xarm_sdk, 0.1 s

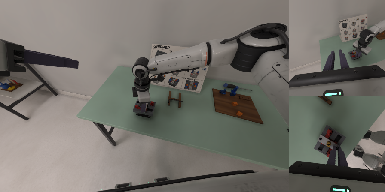R 459 -36 80, -1 0 -100, -100 -5 1, 9. L 455 191 377, 69 -43 -58, -53 -85 0, 19. Base. Head -7 48. Camera 149 -9 530, 67 -8 -74, -11 -99 0
right.set_servo_cartesian([459.0, -36.1, 80.3, 179.7, 0.0, -86.9])
right.set_gripper_position(60)
left.set_servo_cartesian([454.8, 190.7, 376.5, 179.9, -54.4, -32.0])
left.set_gripper_position(125)
base.move(0.0, 0.0, 0.0)
head.move(-6.6, 47.6)

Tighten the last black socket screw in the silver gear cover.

right.set_servo_cartesian([459.4, -36.2, 81.3, 179.7, 0.0, -89.3])
right.set_gripper_position(41)
left.set_servo_cartesian([454.8, 190.7, 376.5, 179.9, -54.3, -31.9])
head.move(-6.5, 47.6)
